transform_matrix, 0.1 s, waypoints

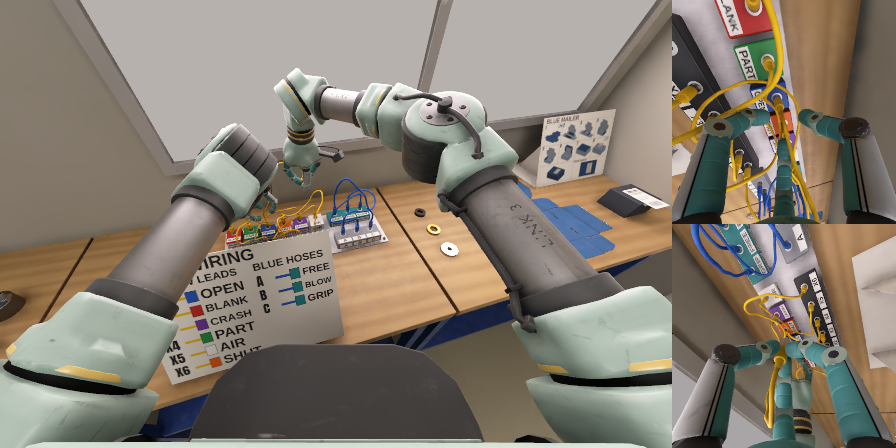R 631 92 272, 20 8 -98, -74 67 -10, 7, tips 0 -13 144, 8 5 143, -10 6 143. L 674 253 120, 19 -8 -98, 81 57 11, 38, tips 0 27 146, 23 -14 147, -24 -13 147. Base. Head 0 46. Camera 109 1 646, 69 0 -72, 0 -100 0
right matrix: -0.641 -0.740 0.203 0.631 -0.742 0.665 0.081 0.092 -0.196 -0.099 -0.976 0.272; gripper: 0.007; thumb: 0.000 -0.013 0.144; index: 0.008 0.005 0.143; middle: -0.010 0.006 0.143
left matrix: -0.552 0.812 0.190 0.674 0.816 0.573 -0.076 0.253 -0.170 0.114 -0.979 0.120; gripper: 0.038; thumb: 0.000 0.027 0.146; index: 0.023 -0.014 0.147; middle: -0.024 -0.013 0.147
base: 0.000 0.000 0.000
head: 0.001 0.800

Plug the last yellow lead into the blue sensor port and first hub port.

right matrix: -0.642 -0.740 0.200 0.631 -0.741 0.666 0.084 0.093 -0.196 -0.094 -0.976 0.272; gripper: 0.022; thumb: 0.000 0.012 0.128; index: -0.021 -0.011 0.118; middle: 0.019 -0.012 0.118
left matrix: -0.551 0.812 0.190 0.674 0.816 0.572 -0.079 0.253 -0.173 0.112 -0.978 0.133; gripper: 0.039; index: 0.023 -0.013 0.147
base: 0.000 -0.001 0.000
head: 0.007 0.802
